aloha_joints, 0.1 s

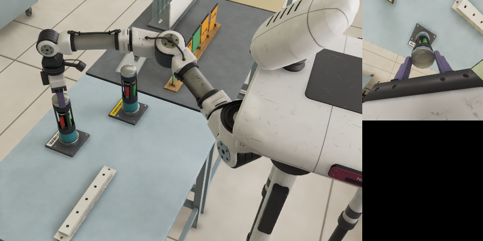R joints 39 107 -99 67 109 -88 165, 871 -60 229, 0 0 -100, -66 75 0, 58. Torso joints 673. Base. Camera 152 759 1205, 23 -66 -72, -93 -37 5
[0.678, 1.864, -1.733, 1.165, 1.905, -1.539, 2.876, 0.53, 0.673, 0.000, 0.000, 0.000]

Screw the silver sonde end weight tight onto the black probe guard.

[0.680, 1.865, -1.733, 1.170, 1.906, -1.541, 2.880, 0.66, 0.673, 0.000, 0.000, 0.000]
